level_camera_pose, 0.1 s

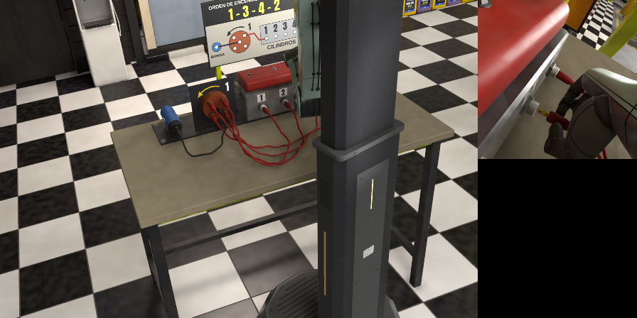R 202 1021 1911, -18 98 10, 93 14 35, 3, tips 24 40 128, 25 71 131, 8 54 76, -14 52 68. Base. Camera 1074, -5 55 83, 100 9 0
R550755728482598510593514535003t500500500i500500500m500500500r500500500 B500500500

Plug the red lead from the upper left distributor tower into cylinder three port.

R550755729482598510593514535000t502509496i501491496
